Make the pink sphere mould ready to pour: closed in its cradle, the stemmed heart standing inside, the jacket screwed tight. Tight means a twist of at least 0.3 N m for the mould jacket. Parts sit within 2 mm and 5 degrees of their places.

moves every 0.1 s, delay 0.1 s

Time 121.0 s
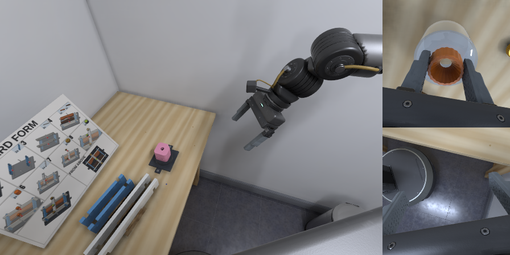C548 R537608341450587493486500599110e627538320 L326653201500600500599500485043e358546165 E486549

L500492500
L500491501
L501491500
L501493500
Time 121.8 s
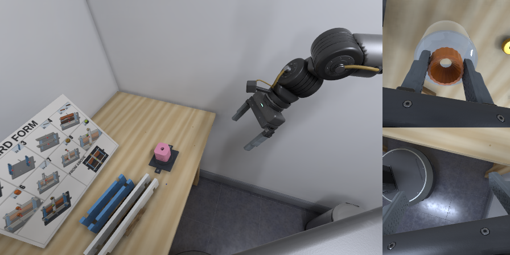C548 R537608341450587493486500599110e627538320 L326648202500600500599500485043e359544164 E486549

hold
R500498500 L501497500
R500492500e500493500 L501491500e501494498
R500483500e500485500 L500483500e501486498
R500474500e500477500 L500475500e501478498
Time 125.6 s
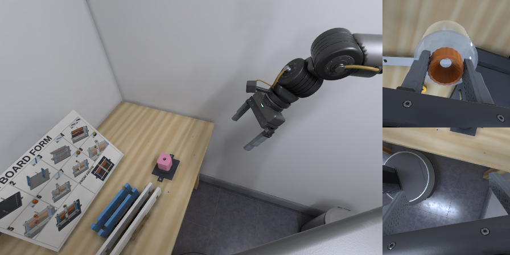C548 R537608341450587493486500599110e627538320 L377646252500600500598500479043e341554207 E486549

L528499534
L528499533
L529501532e507500561
L528501532e512493563
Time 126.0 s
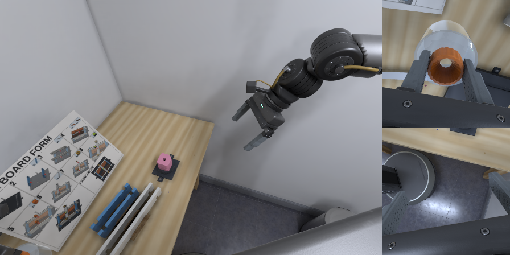C548 R537608341450587493486500599110e627538320 L387646265500600500598500478043e341557229 E486549

L528500534e515492562
L528500533e518490559
L528500533e521491555
L528500532e523493551
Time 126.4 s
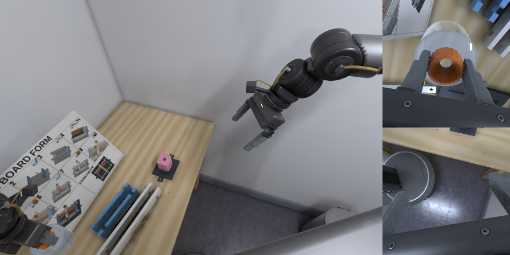C548 R537608341450587493486500599110e627537320 L398647277500600500598500479043e346555252 E486549

L530500531e525497547
L530501530
L530500530501499500500
L529499531
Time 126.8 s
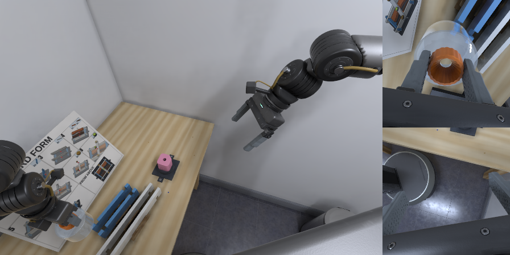C548 R537609341450587493486500599110e627538320 L409648289500600500598500479043e355554271 E486549

L529498533500499500500
L530498533
L530499532
L531499531501499500500
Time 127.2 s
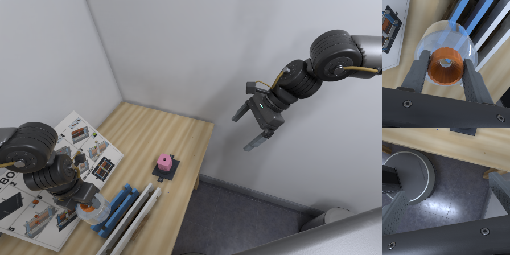C548 R537609341450587493486500599110e627538320 L420647301500600500598500480043e366554285 E486549

L530499530
L531499530e532499526
L531499530e532497524
L531499530500499500500
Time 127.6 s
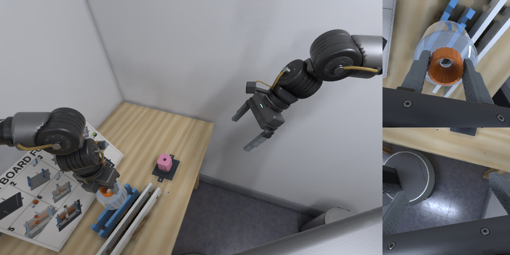C548 R537608341450587493486500599110e627538320 L431647313500600500598500481043e377554296 E486549

L530499530
L529501530
L529500530
L527499531501499500500
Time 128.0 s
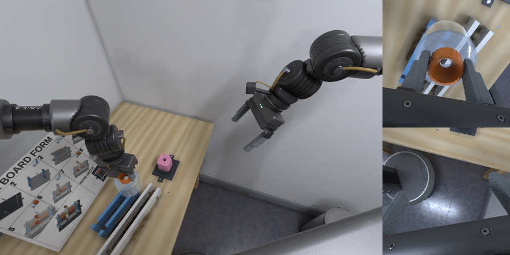C548 R537609341450587493486500599110e627538320 L443648325500600500598500482043e390554304 E486549

L524499532
L525500533
L527502533500499500500
L529503533e541500512
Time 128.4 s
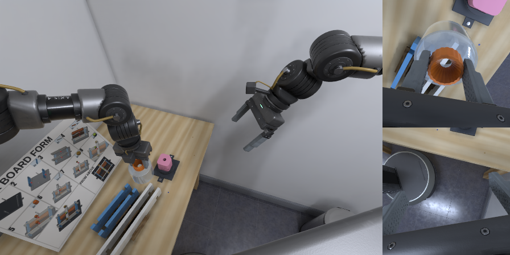C548 R537609341450587493486500599110e627538320 L453648337500600500598500482043e402555309 E486549

L528503533501498500500
L528503532
L527503530501498500500
L522503524
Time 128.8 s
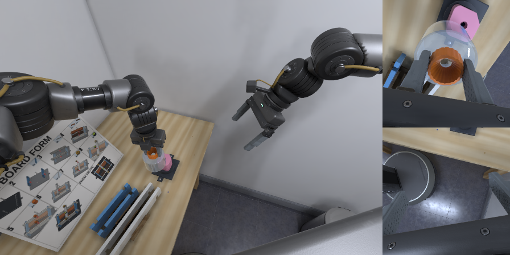C548 R537608341450587493486500599110e627538319 L463648349500600500599500484043e418555313 E486549

L516502519
L509501511
hold
hold
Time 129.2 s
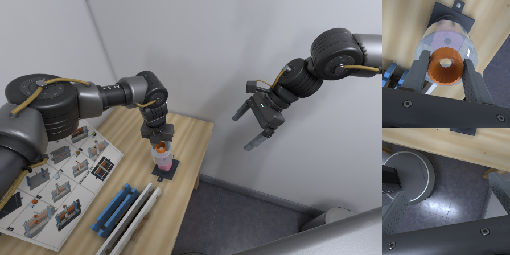C548 R537608341450587493486500599110e627538319 L469649356500600500599501485043e430557315 E486549

hold
hold
R500502500 L500501500
R500508500e500509500 L500508500e501507500
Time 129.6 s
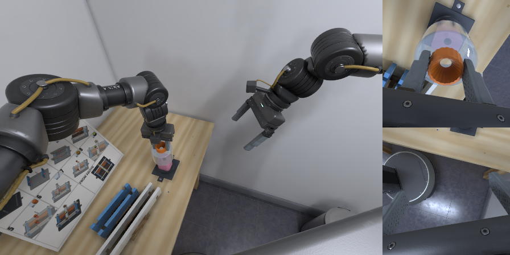C548 R537608341450587493486500599110e627538320 L469649356500600501599500485043e430557315 E486549

R500518500e500518500 L500517500e501516500
R500526500e500526500 L500526499e501524500
R500528500e500526500 L500527500e501526500
R500525500e500524500 L500525500e501525500
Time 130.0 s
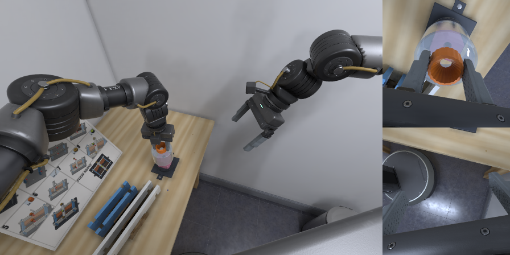C548 R537609341450587493486500599110e627537320 L469650356500600501599501485043e431556315 E486549

R500519499e500521499 L500519500e500521500
R500510499e500514499 L500510499
hold
hold
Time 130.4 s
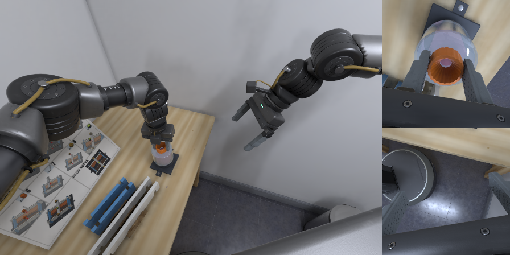C548 R537608341450587493486500599110e627538319 L469649356500600501599501485043e431556315 E486549

hold
hold
hold
L501501500
L501502500
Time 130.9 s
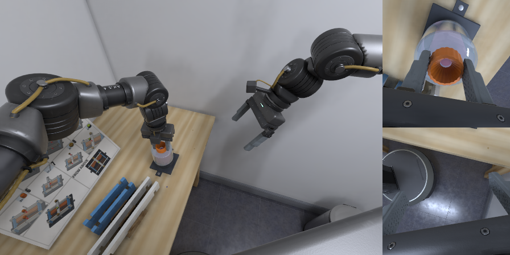C548 R537608341450587493486500599110e627538319 L469649356500600501599500485043e430556315 E486549

L501503499
L501503499
L501504499
L500504500
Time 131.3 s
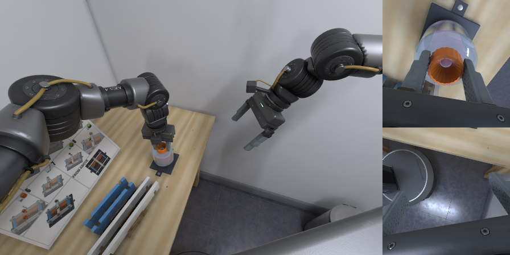C548 R537608341450587493486500599110e627538320 L470650356500600501599500485043e431557315 E486549

hold
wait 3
L500500500
L500501500
hold
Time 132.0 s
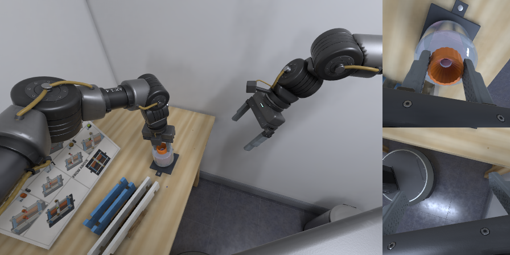C548 R537608341450587493486500599110e627538320 L470651356500600501599500485043e431558315 E486549

L500501500
hold
L500501499
hold
L500501500
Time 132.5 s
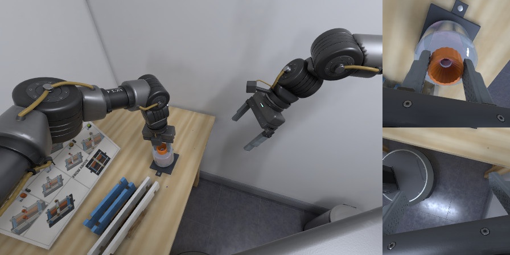C548 R537608341450587493486500599110e627538320 L470652356500600501599500485043e432558315 E486549

hold
L500501500
hold
L500501499
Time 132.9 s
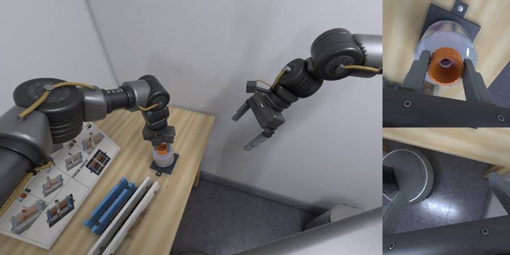C548 R537608341450587493486500599110e627538320 L470652356500600501599500485043e432559315 E486549

hold
L501501499
L501502499
L501503499
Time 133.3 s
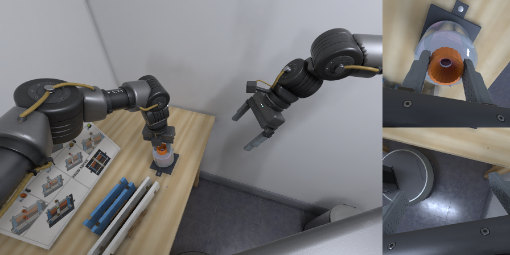C548 R537608341450587493486500599110e627538320 L470653356500600501599501486043e432559315 E486549

hold
L500500500
L500500499
hold
hold
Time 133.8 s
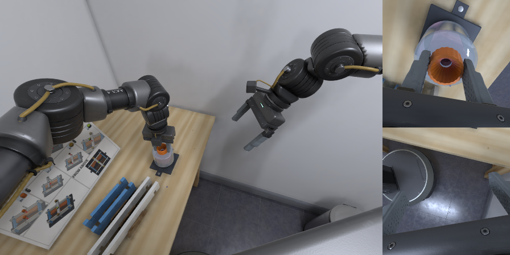C548 R537608341450587493486500599110e627538320 L469653356500600501599501486043e432559315 E486549

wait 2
L501500499500501500500
L501500499499506500500
L501501499499514500500
L501501499499523500500
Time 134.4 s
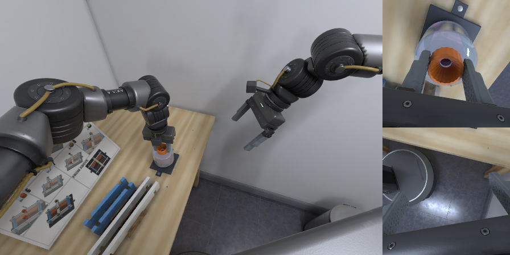C548 R537608341450587493486500599110e627538320 L470653356500600501598501481043e432559315 E486549

L501501499499529500500
L500501499499532500500
L500501499499533500500
L500501499499533500500
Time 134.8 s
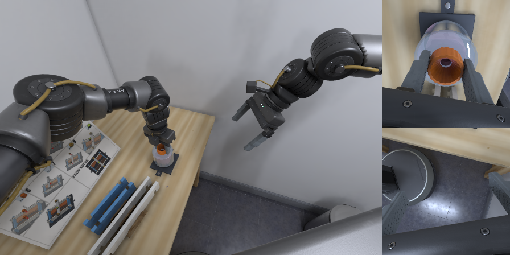C548 R537608341450587493486500599110e627538320 L470653356500600501585501447043e432557315 E486549

L500501499499534500500
L499501499499533500500
L499501499499533500500
L499501500500532501500
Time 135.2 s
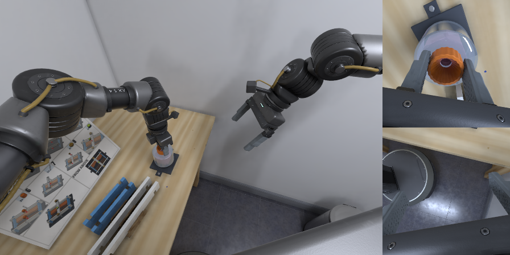C548 R537608341450587493486500599110e627538320 L470653356500600501554500416043e433554315 E486549

L499501500500533501500
L499501500500533501500
L499501500500533501500
L499501501500532501500
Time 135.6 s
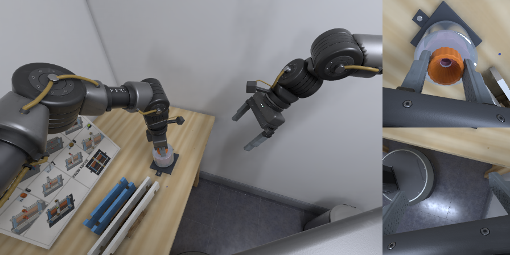C548 R537608341450587493486500599110e627538320 L470653356501600501514501401043e434552315 E486549

L499501501500533501500
L499501501500533501500
L499501501500533501500
L499501502500532501500
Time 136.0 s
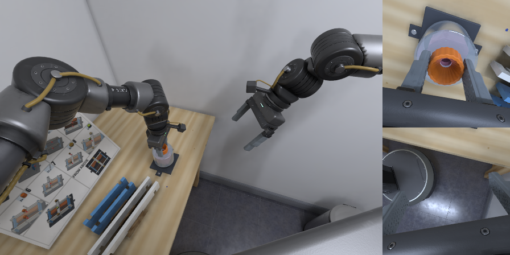C548 R537608341450587493486500599110e627538320 L470653356501600500471500404043e435549316 E486549

L499501502500533501500
L499501502500533501500
L499501502500533501500
L499501503500532501500
